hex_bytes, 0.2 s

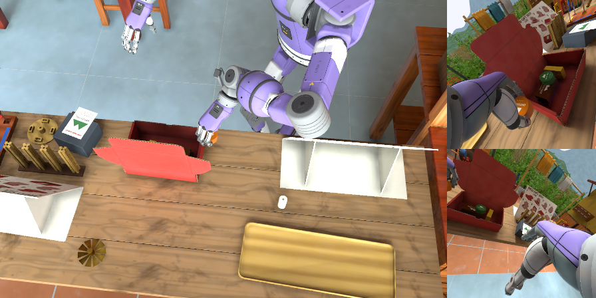R -293 1136 1056, -5 100 -8, -53 -9 -84, 96, tips 15 -12 123, 21 104 125, 4 106 125, -12 106 121. L -66 1223 731, -7 99 -8, 67 11 74, 42, tips 13 -18 124, 21 -74 126, 4 -76 126, -13 -69 122. Base. Camera 2142, -1 88 48, 100 2 0

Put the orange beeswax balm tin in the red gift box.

8008008008008008000008008008008008008008008008008008008008DA7C382082082C990B89800800800800800800800800800800800800800800800
